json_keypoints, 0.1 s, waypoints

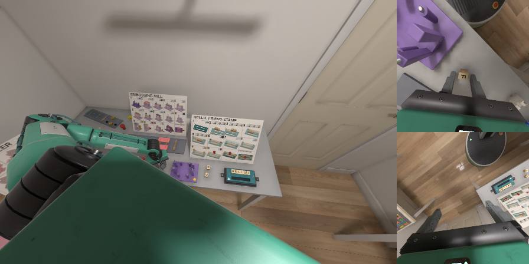R 406 -410 494, 0 0 -100, 0 100 0, 110. L 320 413 35, 0 0 -100, -80 60 0, 36. Base. Head 29 52. Camera 120 36 822, 54 30 -78, 48 -88 0
{"right": {"points": [406.7, -410.5, 614.2, 406.5, -475.4, 494.2, 406.5, -345.4, 494.3]}, "left": {"points": [319.8, 413.2, 155.1, 297.2, 429.5, 35.1, 342.0, 396.0, 35.1]}, "base": [0.0, 0.0, 0.000], "head": [0.501, 0.900]}

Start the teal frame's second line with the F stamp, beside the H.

{"right": {"points": [406.5, -411.1, 614.0, 406.4, -476.0, 493.9, 406.4, -346.0, 494.1]}, "left": {"points": [320.0, 412.8, 152.1, 297.1, 428.8, 32.1, 342.0, 395.4, 32.2]}, "base": [-0.1, -0.1, 0.000], "head": [0.493, 0.899]}
